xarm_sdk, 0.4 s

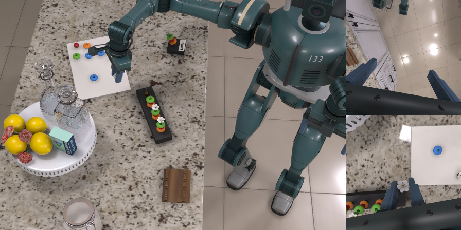R 432 -512 130, 12 -8 -99, -50 -86 0, 24. L 434 207 353, 0 0 -100, 0 100 0, 110. Base. Camera 1266 259 1526, -48 -31 -83, -55 84 0
right.set_servo_cartesian([431.7, -512.0, 130.2, 179.8, -8.3, -30.1])
right.set_gripper_position(182)
left.set_servo_cartesian([434.0, 206.6, 353.3, 180.0, 0.0, -180.0])
left.set_gripper_position(850)
base.move(0.0, 0.0, 0.0)

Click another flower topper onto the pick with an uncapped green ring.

right.set_servo_cartesian([420.2, -418.1, 131.9, 180.1, -8.1, -20.4])
right.set_gripper_position(99)
left.set_servo_cartesian([434.0, 206.7, 353.3, 180.0, 0.0, -180.0])
